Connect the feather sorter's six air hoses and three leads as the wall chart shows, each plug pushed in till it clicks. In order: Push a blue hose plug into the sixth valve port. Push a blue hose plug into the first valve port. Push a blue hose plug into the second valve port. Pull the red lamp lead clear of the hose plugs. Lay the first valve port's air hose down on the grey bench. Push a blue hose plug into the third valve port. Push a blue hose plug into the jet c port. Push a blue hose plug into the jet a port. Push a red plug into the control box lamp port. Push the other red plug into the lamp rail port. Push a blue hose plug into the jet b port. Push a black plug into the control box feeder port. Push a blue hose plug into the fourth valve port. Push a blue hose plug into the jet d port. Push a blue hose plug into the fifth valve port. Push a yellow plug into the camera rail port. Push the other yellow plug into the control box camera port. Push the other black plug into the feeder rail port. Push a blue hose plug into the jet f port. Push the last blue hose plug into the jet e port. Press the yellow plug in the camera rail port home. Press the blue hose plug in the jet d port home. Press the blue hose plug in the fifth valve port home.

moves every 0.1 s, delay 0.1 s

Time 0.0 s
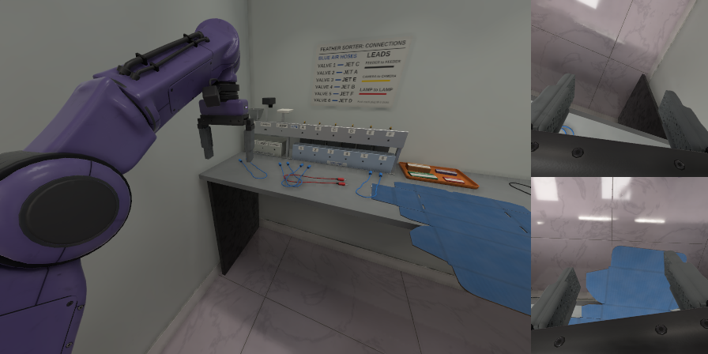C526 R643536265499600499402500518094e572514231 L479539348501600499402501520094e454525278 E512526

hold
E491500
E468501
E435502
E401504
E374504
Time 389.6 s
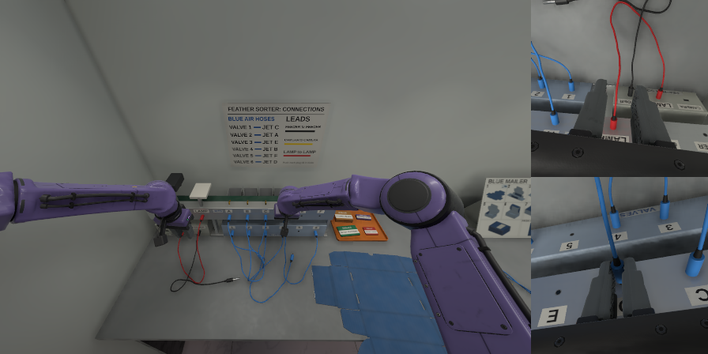C538 R523656368499593536400499499013e567556298 L432637336502599512400501509030e398536267 E500538

R500500506
Re503504501
hold
hold
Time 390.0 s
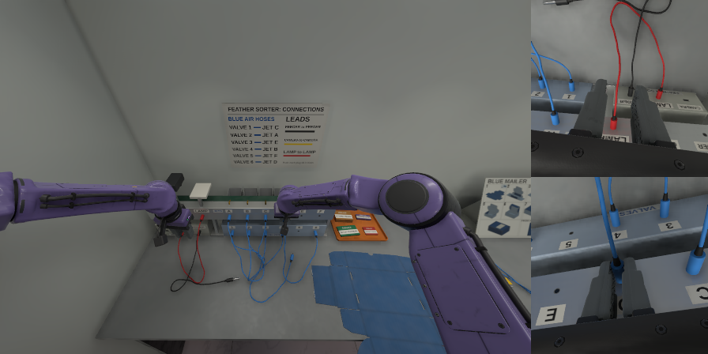C538 R523656370499593536400499498013e567557299 L432637336502599512400501509030e398536268 E500538

hold
R501500505
R501500507
hold
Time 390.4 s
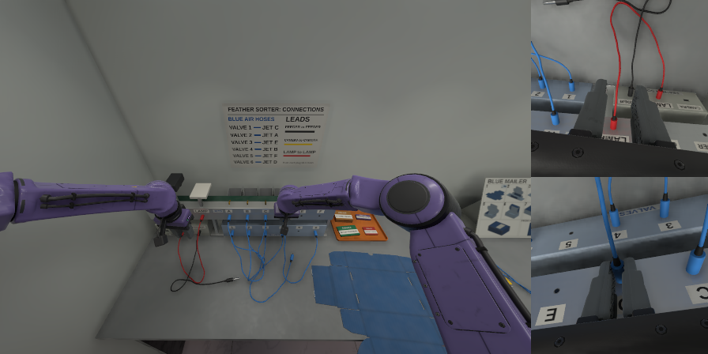C538 R523657370499593536400499498013e568558299 L432637336502599512400501509030e398536268 E500538

R500500508
R500500509
R500500510
R500500509
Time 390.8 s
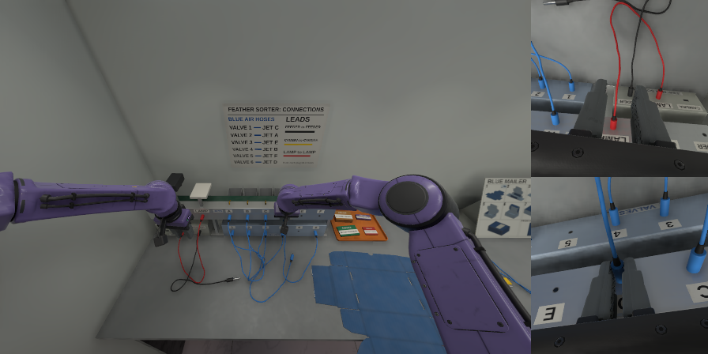C538 R523657371499594535400499499013e568559300 L432637336502599512400501509030e398536268 E500538

hold
R501500509
hold
hold
R500500507
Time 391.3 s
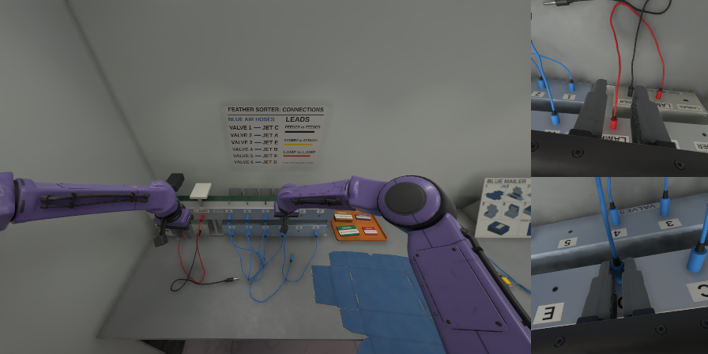C538 R523657371499594535400499499013e568559300 L432637336502599512400501509030e398536268 E500538

R500500505
R500500503
R500501501
R500500499
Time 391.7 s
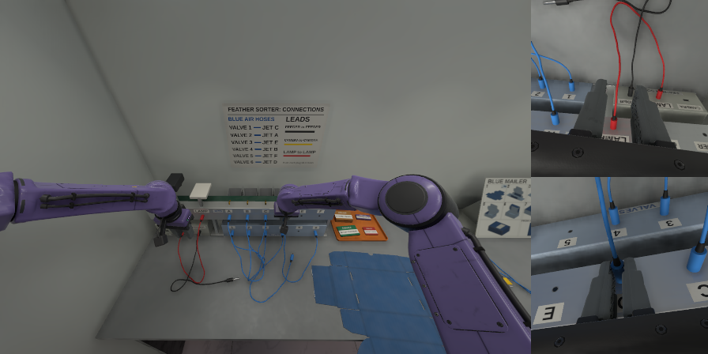C538 R523657370499593536400499499013e567558299 L432637336502599512400501509030e398536267 E500538

R500500498
R500500497
hold
hold
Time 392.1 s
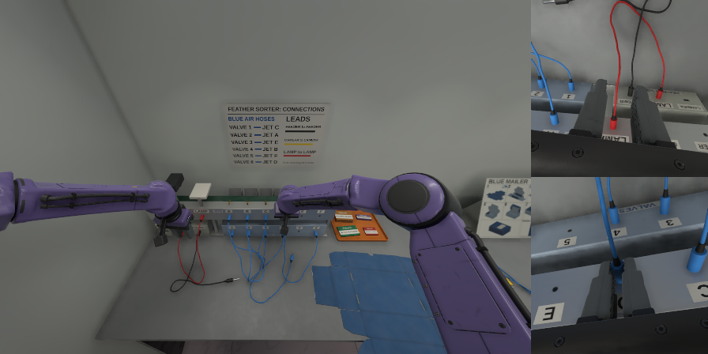C538 R523657370499593537400499499013e568557298 L432637336502599512400501509030e398536267 E500538

R500500499
R500501500499500500515
hold
hold
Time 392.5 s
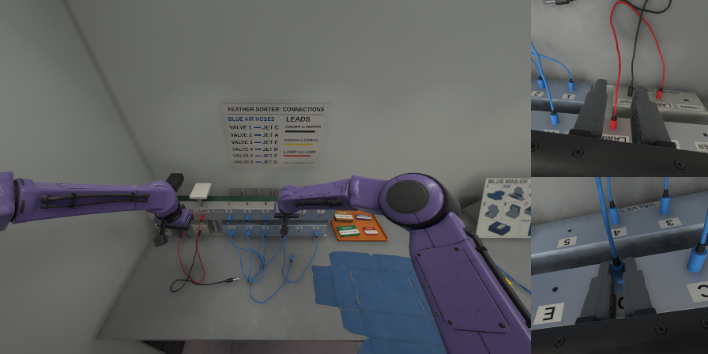C538 R523657370499593536400499498027e567557299 L432637336502599512400501509030e398536267 E500538

hold
R500499499
R500493496
R501486493
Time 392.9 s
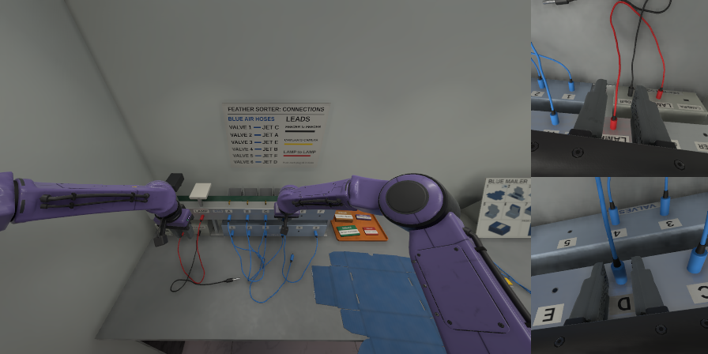C538 R523657370499593536400499498028e568557298 L432637336502599512400501509030e398536267 E500538

R502478487
R504475480500499500500e513474489
R511476471499498500500
R520481464498497500500
